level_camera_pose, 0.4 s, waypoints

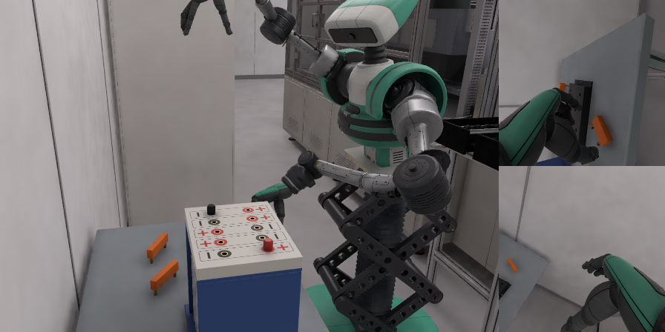R -114 54 1233, 0 100 0, -99 0 -16, 96, tips 15 -12 123, 21 106 124, 4 106 125, -13 107 122, -28 104 102. L 38 555 1024, -20 83 -51, 93 0 -37, 47, tips 15 -4 124, 15 -89 126, 6 -43 74, -10 -40 66, -21 -39 60. Base. Camera 607, 0 34 94, 100 -1 0
R472514558500600500401500484096t500500500i500500500m500500500r500500500l500500500 L510639506480583449593500463047t500500500i500500500m500500500r500500500l500500500 B500500500

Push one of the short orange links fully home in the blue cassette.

L511641504476582448591500459047r500499500
